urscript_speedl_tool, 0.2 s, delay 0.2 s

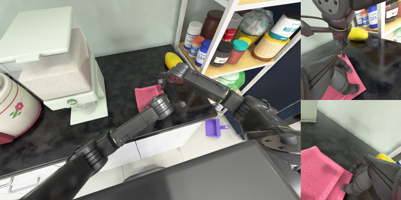R 55 550 475, -17 98 -5, -29 0 96, 22, tips 13 15 105, 13 63 105, 5 36 62, -8 34 56, -18 33 50. L 87 551 342, 33 94 7, 21 0 -98, 22, tips 13 -15 105, 13 -63 105, 5 -36 62, -8 -34 56, -18 -33 50. Camera 577, 0 83 56, 100 0 0

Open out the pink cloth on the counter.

speedl(in_tool([0.002, -0.002, 0.003, 0.00, 0.00, 0.00]), a=5) # right
rq_move(184) # right
set_thumb([0.000, 0.000, 0.000]) # right
set_index([0.000, 0.000, 0.000]) # right
set_middle([0.000, 0.000, 0.000]) # right
set_ring([0.000, 0.000, 0.000]) # right
set_little([0.000, 0.000, 0.000]) # right
speedl(in_tool([-0.001, 0.003, 0.002, 0.00, 0.00, 0.00]), a=5) # left
rq_move(186) # left
set_thumb([0.000, 0.000, 0.000]) # left
set_index([0.000, 0.000, 0.000]) # left
set_middle([0.000, 0.000, 0.000]) # left
set_ring([0.000, 0.000, 0.000]) # left
set_little([0.000, 0.000, 0.000]) # left
